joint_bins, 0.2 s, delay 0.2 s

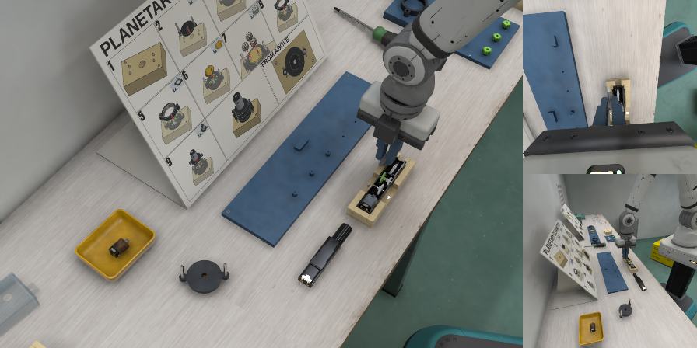R joints 29 26 130 0 24 87, 408 -189 45, 0 0 -100, -90 43 0, 7. Torso joints 480. Base. Camera 529 542 955, 6 -58 -81, -99 -15 3

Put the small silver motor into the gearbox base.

128 130 128 128 127 128 15 128 128 128 128
